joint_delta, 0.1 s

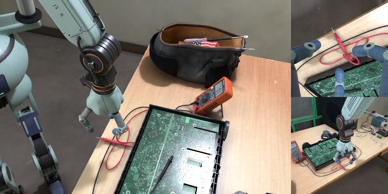R joints -35 39 102 -8 33 -36, 390 293 78, -1 0 -100, 22 98 0, 59, tips 0 -47 146, 29 17 136, -29 17 136. Torso joints 280. Camera 906 121 720, -62 35 -70, 47 88 2

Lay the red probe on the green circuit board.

R505536489493471520487t500512489i497498497m503498497
